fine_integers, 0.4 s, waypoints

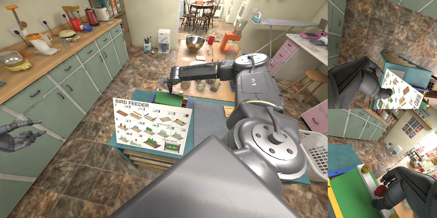R 561 -407 179, -1 0 -100, 89 -45 -1, 48, tips 13 9 104, 18 69 105, 4 70 105, -11 70 102, -23 72 92. L 504 202 355, 22 -89 -40, 2 -41 91, 25, tips 13 -13 105, 13 -66 106, 6 -37 62, -8 -34 56, -18 -33 50. Base. Head -35 52. Camera 116 -43 689, 50 -35 -79, -57 -82 0
56140,-40689,17891,-26726,-16396,188,4772,1292,919,10443,1752,6937,10526,362,6965,10544,-1060,6959,10212,-2337,7187,9185,50441,20172,35534,19804,1595,2105,2532,1287,-1312,10452,1287,-6553,10567,552,-3655,6241,-841,-3378,5567,-1763,-3328,4994,0,0,0,-6112,9063

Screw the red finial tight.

55962,-40859,18044,-20575,-23728,64,4770,1299,894,10443,1753,6955,10526,363,6983,10547,-1059,6978,10213,-2326,7136,9186,50422,20136,35553,19751,1699,2153,2540,1295,-1300,10453,1290,-6559,10565,550,-3654,6249,-840,-3384,5500,-1751,-3324,4993,-13,-16,0,-6084,9065
